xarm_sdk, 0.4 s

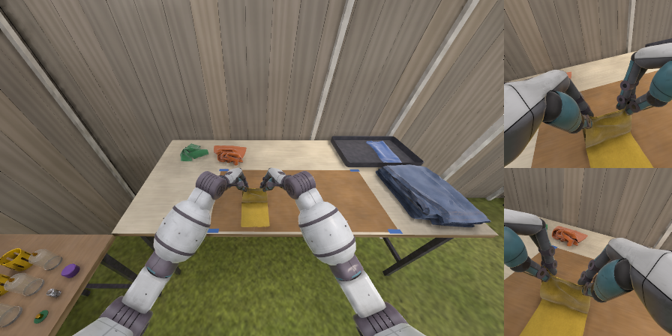R 661 -65 933, 14 37 -92, 99 0 14, 0, tips 21 54 153, 36 64 155, 5 66 155. L 663 33 932, 13 -41 -90, -99 0 -14, 0, tips 17 -53 153, 26 -68 156, 5 -68 155. Base. Head 0 42. Camera 119 0 1551, 74 0 -67, 0 -100 0
right.set_servo_cartesian([661.1, -65.5, 933.0, 171.1, -21.7, 93.1])
right.set_gripper_position(0)
right.move_thumb(21.1, 53.5, 153.0)
right.move_index(36.0, 63.8, 155.4)
right.move_middle(5.3, 65.7, 154.7)
left.set_servo_cartesian([662.7, 32.5, 931.9, -171.1, -23.9, -93.8])
left.set_gripper_position(0)
left.move_thumb(17.1, -53.4, 153.2)
left.move_index(26.0, -67.9, 155.8)
left.move_middle(5.4, -67.9, 155.3)
base.move(0.0, 0.0, 0.0)
head.move(-0.1, 42.0)

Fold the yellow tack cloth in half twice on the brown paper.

right.set_servo_cartesian([631.6, -66.6, 926.5, 164.2, -21.1, 96.0])
right.move_thumb(24.9, 78.9, 141.6)
right.move_index(28.6, 44.8, 146.9)
right.move_middle(6.4, 55.8, 149.7)
left.set_servo_cartesian([633.9, 34.1, 924.0, -164.0, -22.9, -96.6])
left.move_thumb(24.7, -80.5, 141.5)
left.move_index(28.5, -46.4, 147.5)
left.move_middle(6.6, -57.9, 149.9)
base.move(0.1, 0.0, 0.0)
head.move(-0.1, 41.9)
